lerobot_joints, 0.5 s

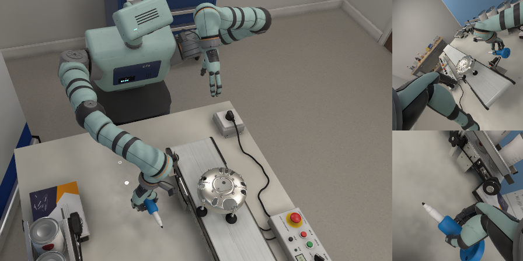R joints 117 30 -81 37 -138 129 -112, 696 -118 92, -8 38 -92, 8 -92 -39, 25, tips 13 20 104, 18 57 105, 3 58 105. L joints 150 76 -78 110 141 -117 107, 472 149 337, 0 0 -100, -100 0 0, 81, tips 13 10 103, 18 -89 104, 3 -90 105. Torso joints 105. Camera 1274 -303 1166, -57 31 -76, 37 92 10
{"right_j1.pos": 116.9, "right_j2.pos": 29.7, "right_j3.pos": -81.5, "right_j4.pos": 37.0, "right_j5.pos": -137.5, "right_j6.pos": 129.3, "right_j7.pos": -112.2, "right_grip.pos": 32, "right_thumb_x.pos": 12.7, "right_thumb_y.pos": 19.9, "right_thumb_z.pos": 104.3, "right_index_x.pos": 17.7, "right_index_y.pos": 57.4, "right_index_z.pos": 105.0, "right_middle_x.pos": 3.3, "right_middle_y.pos": 58.5, "right_middle_z.pos": 105.4, "left_j1.pos": 149.5, "left_j2.pos": 75.8, "left_j3.pos": -78.0, "left_j4.pos": 110.4, "left_j5.pos": 141.1, "left_j6.pos": -116.8, "left_j7.pos": 107.0, "left_grip.pos": 100, "left_thumb_x.pos": 12.7, "left_thumb_y.pos": 10.3, "left_thumb_z.pos": 103.3, "left_index_x.pos": 17.8, "left_index_y.pos": -89.0, "left_index_z.pos": 104.3, "left_middle_x.pos": 3.4, "left_middle_y.pos": -89.5, "left_middle_z.pos": 105.2, "t1.pos": 105.2}

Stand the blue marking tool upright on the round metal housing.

{"right_j1.pos": 115.7, "right_j2.pos": 44.8, "right_j3.pos": -68.5, "right_j4.pos": 60.7, "right_j5.pos": -134.4, "right_j6.pos": 118.2, "right_j7.pos": -101.3, "right_grip.pos": 13, "right_thumb_x.pos": 14.9, "right_thumb_y.pos": 42.6, "right_thumb_z.pos": 97.0, "right_index_x.pos": 16.9, "right_index_y.pos": 42.3, "right_index_z.pos": 100.5, "right_middle_x.pos": 3.6, "right_middle_y.pos": 49.9, "right_middle_z.pos": 102.4, "left_j1.pos": 149.4, "left_j2.pos": 75.8, "left_j3.pos": -78.0, "left_j4.pos": 110.4, "left_j5.pos": 141.0, "left_j6.pos": -116.8, "left_j7.pos": 106.9, "left_grip.pos": 100, "left_thumb_x.pos": 12.7, "left_thumb_y.pos": 10.3, "left_thumb_z.pos": 103.3, "left_index_x.pos": 17.8, "left_index_y.pos": -89.0, "left_index_z.pos": 104.3, "left_middle_x.pos": 3.4, "left_middle_y.pos": -89.5, "left_middle_z.pos": 105.2, "t1.pos": 105.2}
